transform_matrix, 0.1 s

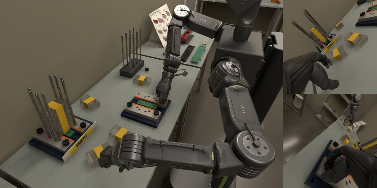R 318 114 52, 0 -3 -100, 7 100 -3, 38, tips 13 14 104, 20 64 105, 6 65 106, -9 34 56, -18 32 50. L 338 586 102, 0 0 -100, -98 20 0, 43, tips 13 -11 104, 20 -67 105, 5 -67 105, -8 -34 55, -18 -32 50. Base. Camera 103 882 691, 33 -72 -61, -91 -42 1
right matrix: -0.997 0.071 -0.001 0.318 0.071 0.997 -0.034 0.114 -0.001 -0.034 -0.999 0.052; gripper: 0.038; thumb: 0.013 0.014 0.104; index: 0.020 0.064 0.105; middle: 0.006 0.065 0.106; ring: -0.009 0.034 0.056; little: -0.018 0.032 0.050
left matrix: -0.197 -0.980 -0.004 0.338 -0.980 0.197 0.001 0.586 -0.001 0.004 -1.000 0.102; gripper: 0.043; thumb: 0.013 -0.011 0.104; index: 0.020 -0.067 0.105; middle: 0.005 -0.067 0.105; ring: -0.008 -0.034 0.055; little: -0.018 -0.032 0.050
base: 0.000 0.000 0.000

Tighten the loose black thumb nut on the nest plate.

right matrix: -0.971 -0.240 0.008 0.322 -0.240 0.971 -0.003 0.119 -0.007 -0.005 -1.000 0.055; middle: 0.006 0.065 0.105
left matrix: -0.198 -0.980 -0.004 0.338 -0.980 0.197 0.002 0.586 -0.001 0.004 -1.000 0.101; thumb: 0.013 -0.012 0.104; ring: -0.008 -0.033 0.055
